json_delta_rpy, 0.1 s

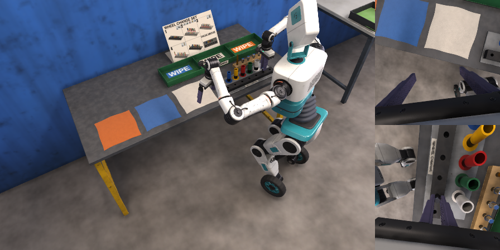R 335 -143 893, 0 0 -100, 93 -38 0, 16. L 414 410 1019, 21 0 -98, 0 -100 0, 128. Base. Camera -424 1416 2264, 47 -46 -76, -76 -64 -8

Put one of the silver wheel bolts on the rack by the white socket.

{"right": {"position": {"x": -0.3, "y": 0.0, "z": -2.3}, "grip": 0.00}}
